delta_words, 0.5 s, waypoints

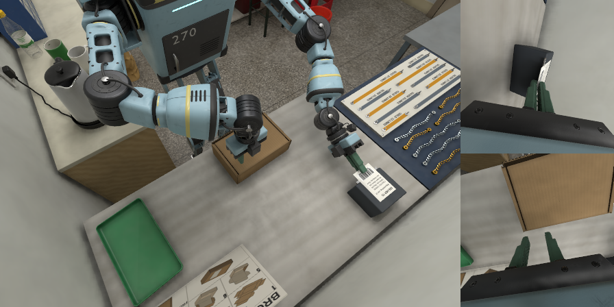R 32 654 336, 2 100 -2, 82 0 58, 32. L 426 739 322, 52 31 -79, 17 -95 -26, 4. Base. Camera 816, -2 88 47, 100 3 0

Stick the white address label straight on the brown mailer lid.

L away 1 tipaway 0 close 4
